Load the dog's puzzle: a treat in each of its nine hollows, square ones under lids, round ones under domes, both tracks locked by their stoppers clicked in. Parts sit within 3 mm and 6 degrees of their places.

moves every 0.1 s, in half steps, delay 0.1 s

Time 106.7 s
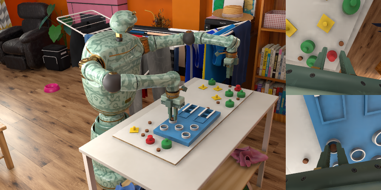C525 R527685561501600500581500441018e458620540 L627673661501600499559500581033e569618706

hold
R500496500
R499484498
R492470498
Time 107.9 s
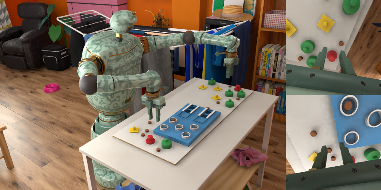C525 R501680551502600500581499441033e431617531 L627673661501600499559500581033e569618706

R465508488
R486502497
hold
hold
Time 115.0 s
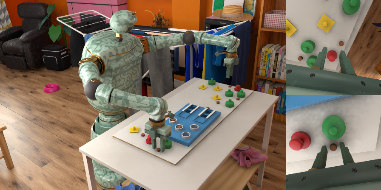C525 R506693508501600500581500441033e438624532 L627672661501600499559500581033e569618706

R500498500500500500467
hold
hold
hold
R498482501
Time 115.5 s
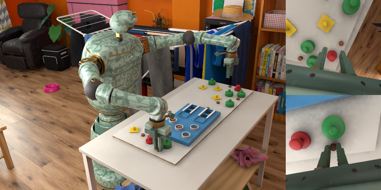C525 R506693508500600500581500441017e438624532 L627673661501600499559500581033e569618706

R498452501
R512434509
R536436521
R563454535
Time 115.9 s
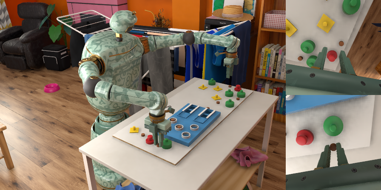C525 R506685508501600500581499441017e438620532 L627672661501600499559500581033e569618706

R583476545
R596492552
R599504552
R587512548
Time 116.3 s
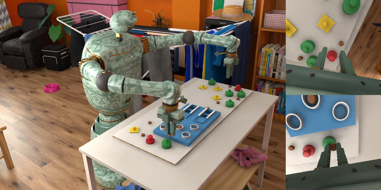C525 R523679517500600501581500441017e454618538 L627673661501600500559500581033e569618706

R570516539
R546512526
R522506513
R504502502
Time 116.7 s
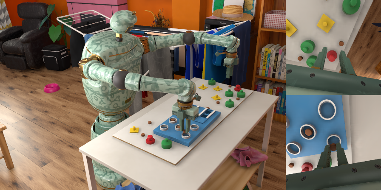C525 R538681525500600500581500441017e469621548 L627673661501600499559500581033e569618706

hold
hold
hold
R498504501
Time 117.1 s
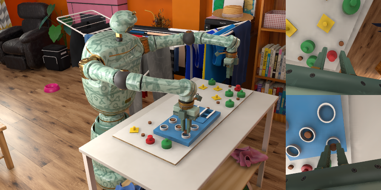C525 R539682525501600500581500441017e470621548 L627673661501600499559500581033e569618706

R497512499
R497516499
R500514500
R500508500
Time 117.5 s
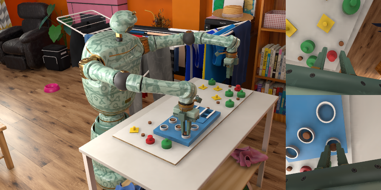C525 R539685525500600500581500441017e470622548 L627673661501600499559500581033e569618706

R498502501
hold
hold
R500498500499500498524
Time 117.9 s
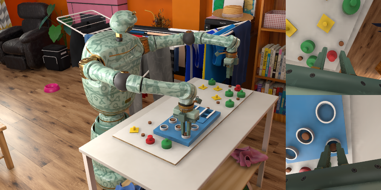C525 R539685525501600500581500441017e470623548 L627672661501600499559500581033e569618706

hold
hold
hold
R498496501 L499500503
R498484501 L501504506
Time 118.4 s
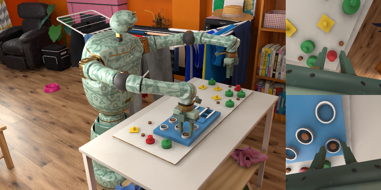C525 R539685525501600500581499441041e469623548 L627673661501600499559500581033e569618706

R495470499 L504510511
R473464486 L508514514
R446466469 L508516514
R425468454 L507516512
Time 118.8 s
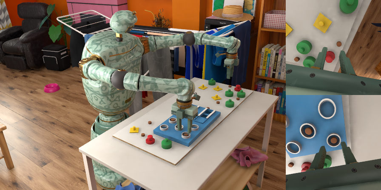C525 R535680523501600499581499441041e467620546 L628675663500600499559500581033e569619706

R415470448 L508518514
R410476447 L509520515
R412482448 L509518515
R424488455 L506514510
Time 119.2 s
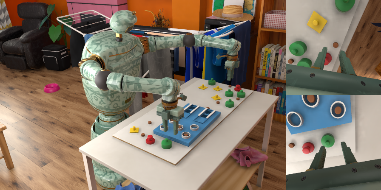C525 R518674512502600499581498441041e450615537 L630679666500600499559500581033e570622706

R442494465 L503512510
R467496480
R490498495501500502500
L500498500
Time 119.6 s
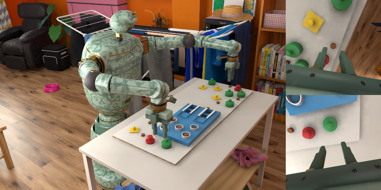C525 R508673506501600500581499441041e439614533 L631682668500600499559500581033e570623707

hold
R498498501 L500502500
L500526500
L498550501499500498500
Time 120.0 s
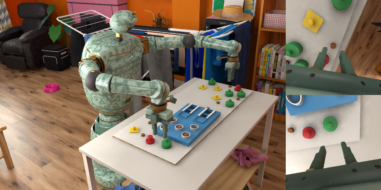C525 R508673506501600500581499441041e440614533 L631682667501600499559500581033e570623706

L498552501
L501536502
L500518500
hold
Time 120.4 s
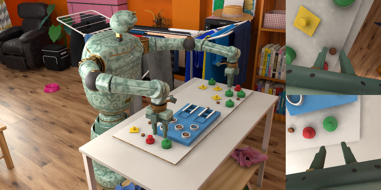C525 R508673506501600500581499441041e440614533 L631692668501600499559500581033e570628706

L498500501
hold
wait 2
L498498501500500500467
hold
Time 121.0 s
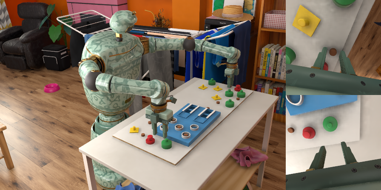C525 R508673506501600500581499441041e440614533 L631692668501600499559500581033e570628706

hold
hold
L500490500
L498472501
L489454490e500470507
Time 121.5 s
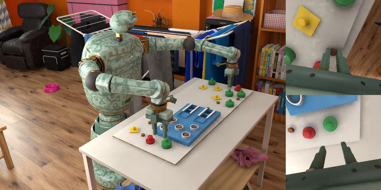C525 R508673506501600500581499441041e440614533 L631692668501600499559500581017e570628706

L473446474
L453450453
L436462436
L426474428
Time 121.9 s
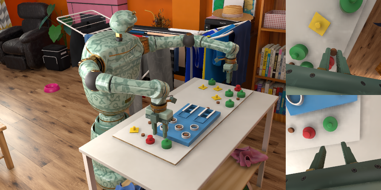C525 R508673506501600500581499441041e440614533 L626682662502600499559500581017e569622709

L422484425
L423488423
L424492420e499480468
L424494420
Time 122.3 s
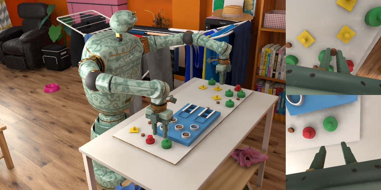C525 R508673506501600500581499441041e440614533 L613678649502600499559499581017e569618707

L425496422
L423496423
L423500423
L423502423
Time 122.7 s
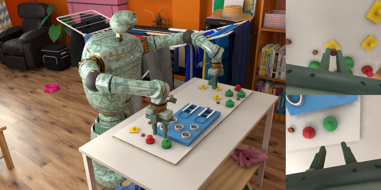C525 R508673506501600500581499441041e440614533 L595677630502600499559500581017e569615698

L420504422
L419504423
L421506424
L423510423
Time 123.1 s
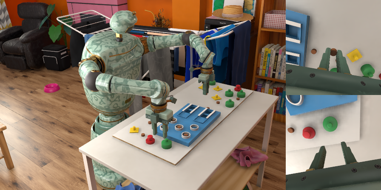C525 R508673506501600500581499441041e440614533 L578678614501600500559499581017e566613685

L421512424
L428512431
L444510442
L466508462
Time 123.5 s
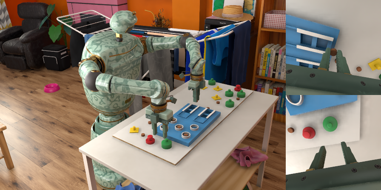C525 R508673506501600500581499441041e440614533 L562681598501600500559499581017e560614670

L484504484
Le497496495
hold
hold
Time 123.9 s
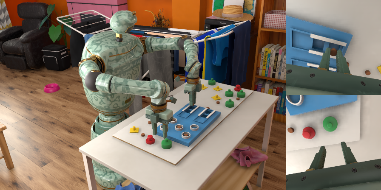C525 R508673506501600500581499441041e440614533 L558682593501600499559500581017e558615665

hold
hold
hold
L501498502
L501500502
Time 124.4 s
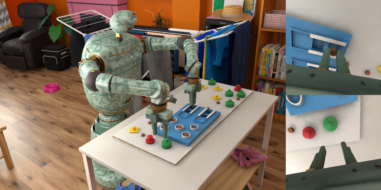C525 R508673506501600500581499441041e440614533 L558682593501600499559500581017e558615665

hold
hold
hold
L498512501
L498526501
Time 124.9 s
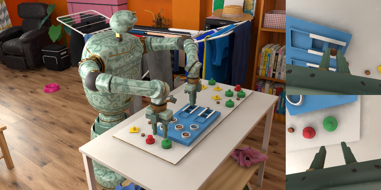C525 R508673506501600500581499441041e440614533 L558682593501600499559500581017e558615665

L498528501
L500518500500500500500
L498508501
hold
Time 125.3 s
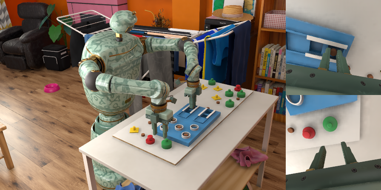C525 R508673506501600500581499441041e440614533 L558687593501600499559500581017e558618665

hold
hold
L500500500500500500515
L500500500500500500504
hold
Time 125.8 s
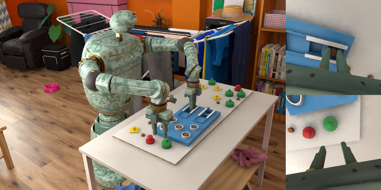C525 R508673506501600500581499441041e440614533 L558688593501600499559500581022e558618665

L500498504
L499488503
L500470500
L510462513500498500500
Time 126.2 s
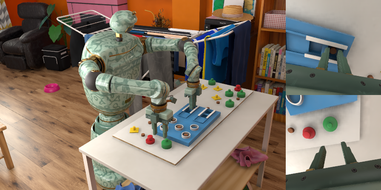C525 R508673506501600500581499441041e440614533 L558687593501600499559500581021e558618665

L531468540500496500500
L549478562500492500500
L560482573500490500500
L566480579500490500500
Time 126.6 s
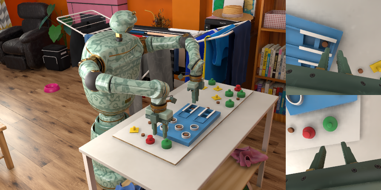C525 R508673506501600500581499441041e440614533 L564681600501600499557500582021e561614672

L566480582501490502500
L564480583503490501500
L566482582502490499500
L566486582502490499500e509494569
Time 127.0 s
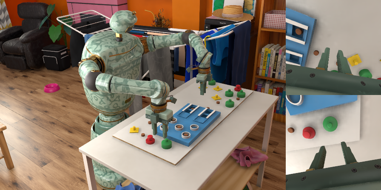C525 R508673506501600500581499441041e440614533 L578677617501600499550500586021e567612689

L567490584500490500500e505492567
L567492584500490500500e503498563
L567492584500490500500
L567494584503490501500
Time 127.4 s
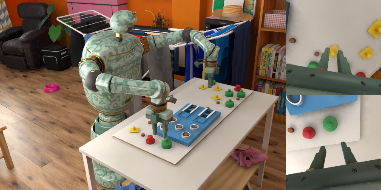C525 R508673506501600500581499441041e440614533 L592675634501600499544501590021e568611703

L566494582502490499500
L566496582502490499500
L564496583500490500500
L564500583500490500500
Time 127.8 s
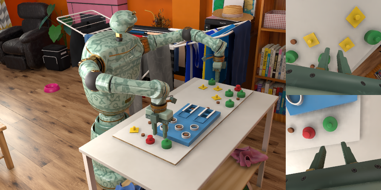C525 R508673506501600500581499441041e440614533 L607674652501600500537500593021e568613714

L566504582502490499500
L559504574502492499500
L547504563500492500500
L531504540
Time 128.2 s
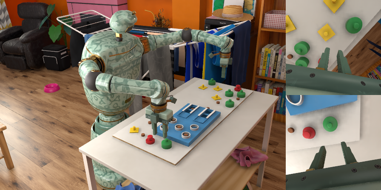C525 R508673506501600500581499441041e440614533 L620674668500600500531500595021e568616719

L513502518501498497500
hold
hold
hold
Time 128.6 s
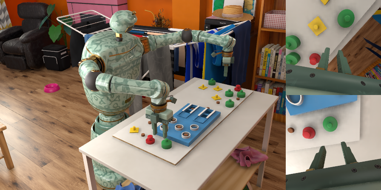C525 R508673506501600500581499441041e440614533 L625675674501600500529500596021e568617720

hold
hold
L499498498
hold
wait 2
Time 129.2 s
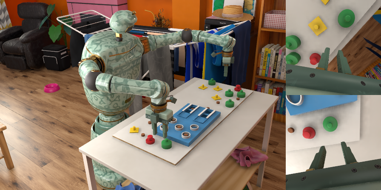C525 R508673506501600500581499441041e440614533 L625675673501600500529500596021e568617720

B500499496
B501498485
B502496469
B502493454
B502491442
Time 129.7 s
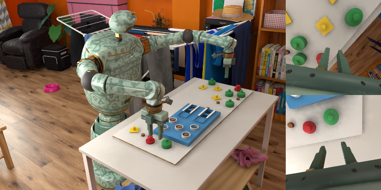C525 R500673502501600500578499438041e433614532 L624675664501600499533500594021e570617712

B502490433
B502490429
B503490430
B503490435
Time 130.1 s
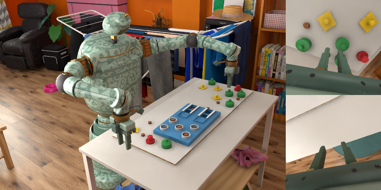C525 R465673489501600500565499424041e405614531 L617675625501600500550500587021e572617683

B502492445
B501494458
B501496473
hold
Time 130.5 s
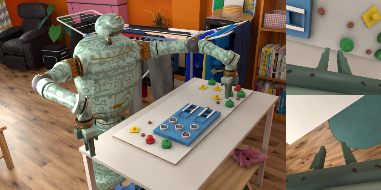C525 R433673482501600500552499415041e381614534 L605675592501600500563500577021e570617656

hold
hold
hold
hold
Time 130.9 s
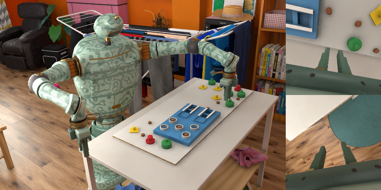C525 R429673482501600500550499414041e378614534 L603675588501600499565500576021e570617653

hold
hold
L493502535500500500512
L484506570
